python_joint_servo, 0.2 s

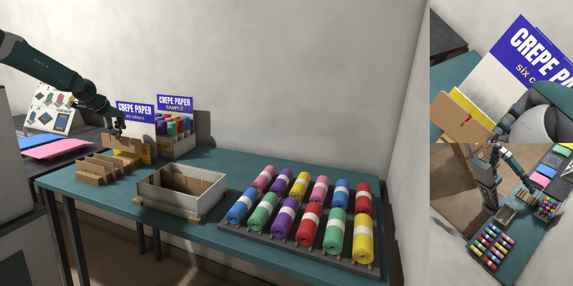R joints 90 15 108 15 0, 70 -574 114, 0 -9 -100, -1 -100 9, 0, tips 15 41 124, 17 53 125, 6 45 63. Torso joints 480. Base. Camera -735 172 432, 43 -85 -32, -89 -45 0
arm.servo_j([1.579, 0.254, 1.880, 0.268, 0.007])
arm.gripper.move(0.000)
arm.move_thumb(0.015, 0.041, 0.124)
arm.move_index(0.017, 0.053, 0.125)
arm.move_middle(0.006, 0.045, 0.063)
torso.move(0.480)
base.move(0.000, 0.000, 0.000)

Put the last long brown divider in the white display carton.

arm.servo_j([1.579, 0.208, 1.880, 0.315, 0.007])
arm.move_thumb(0.017, 0.058, 0.117)
arm.move_index(0.019, 0.037, 0.118)
